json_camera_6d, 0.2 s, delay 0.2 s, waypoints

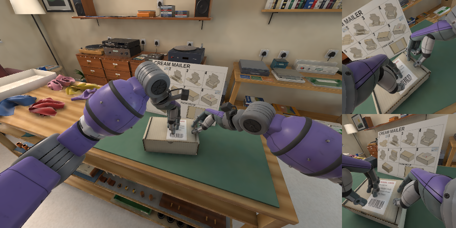R 91 54 512, -68 58 46, 7 -57 82, 10, tips 15 29 124, 15 64 125, 7 44 74, -10 40 66. L 12 54 481, 6 92 40, -31 40 -86, 19, tips 15 -32 124, 21 -62 125, 4 -69 128, -13 -63 122. Base. Head 0 38. Camera 1292, 0 -79 -62
{"right": {"position": [0.091, 0.054, 0.512], "rotation": [-0.732, -0.590, -0.340, 0.074, -0.565, 0.822], "gripper": 0.010, "thumb": [0.015, 0.029, 0.124], "index": [0.015, 0.064, 0.125], "middle": [0.007, 0.044, 0.074], "ring": [-0.010, 0.040, 0.066]}, "left": {"position": [0.012, 0.054, 0.481], "rotation": [0.948, 0.076, -0.308, -0.313, 0.395, -0.864], "gripper": 0.019, "thumb": [0.015, -0.032, 0.124], "index": [0.021, -0.062, 0.125], "middle": [0.004, -0.069, 0.128], "ring": [-0.013, -0.063, 0.122]}, "base": [0.000, 0.000, 0.000], "head": [0.001, 0.664]}

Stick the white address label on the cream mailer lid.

{"right": {"position": [0.092, 0.058, 0.515], "rotation": [-0.736, -0.592, -0.328, 0.077, -0.555, 0.828], "gripper": 0.012, "thumb": [0.015, 0.029, 0.124], "index": [0.013, 0.069, 0.126], "middle": [0.006, 0.044, 0.073], "ring": [-0.010, 0.040, 0.066]}, "left": {"position": [0.008, 0.087, 0.470], "rotation": [0.948, 0.075, -0.310, -0.315, 0.387, -0.867], "gripper": 0.016, "thumb": [0.015, -0.032, 0.124], "index": [0.021, -0.062, 0.125], "middle": [0.004, -0.063, 0.125], "ring": [-0.012, -0.063, 0.122]}, "base": [0.000, 0.000, 0.000], "head": [-0.014, 0.664]}
